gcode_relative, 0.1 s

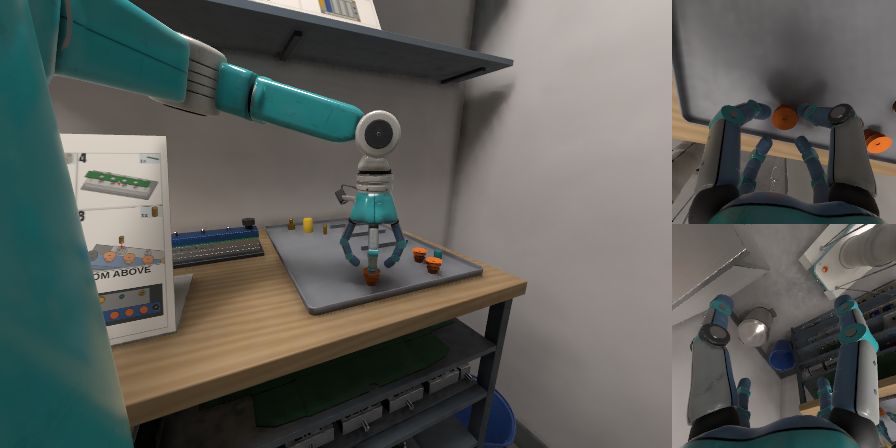R 448 -180 1043, 0 0 -100, 0 100 0, 126, tips 0 -73 123, 72 0 123, 0 72 123, -72 0 123. L 461 356 931, 0 0 -100, 73 68 0, 44, tips 0 29 122, 28 0 122, 0 -29 122, -28 0 122. Base. Head 50 15. Camera 137 72 1115, 62 74 -26, 77 -64 0

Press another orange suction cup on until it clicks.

T2 G91 G1 X0.3 Y0.3 Z-4.5 A0.0 B0.0 C0.0 S37.4
T2 M100 (thumb) 0.0 -4.3 -1.5
T2 M100 (index) -5.2 0.0 -2.5
T2 M100 (middle) 0.0 5.8 -1.5
T2 M100 (ring) 5.2 0.0 -2.5
